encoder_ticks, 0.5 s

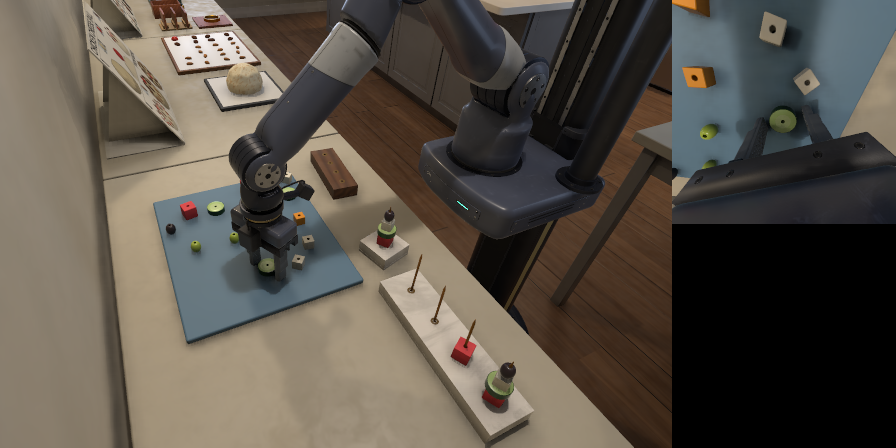R joints -5 59 74 0 47 -24, 580 45 24, 0 0 -100, -48 88 0, 52. Torso joints 530. Base. Camera 714 554 590, -35 -66 -66, -90 43 5
1993,2717,2892,2049,2583,1778,52,530,0,0,2048

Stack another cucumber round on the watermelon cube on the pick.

1993,2717,2895,2047,2580,1778,47,530,0,0,2048
